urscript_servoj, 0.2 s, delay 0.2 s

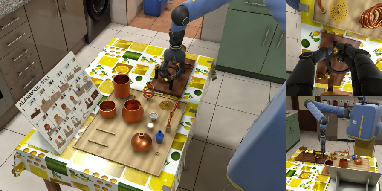R joints 112 35 -116 115 -71 11 133, 694 -161 112, 0 0 -100, 82 57 0, 8, tips 0 -16 176, 15 14 177, -15 15 178. Torso joints 582. Base. Camera -27 792 1046, 52 -53 -67, -71 -71 0
servoj([1.9542, 0.6159, -2.0198, 2.0000, -1.2443, 0.1842, 2.3143])
rq_move(242)
set_thumb([0.000, -0.016, 0.176])
set_index([0.015, 0.014, 0.177])
set_middle([-0.015, 0.015, 0.178])
set_torso([0.582])
set_base([0.000, 0.000, 0.0000])

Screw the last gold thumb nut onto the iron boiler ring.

servoj([1.9347, 0.6192, -1.9870, 1.9962, -1.2722, 0.1805, 2.8066])
rq_move(255)
set_thumb([0.000, -0.005, 0.172])
set_index([0.015, 0.006, 0.174])
set_middle([-0.015, 0.006, 0.174])
set_torso([0.579])
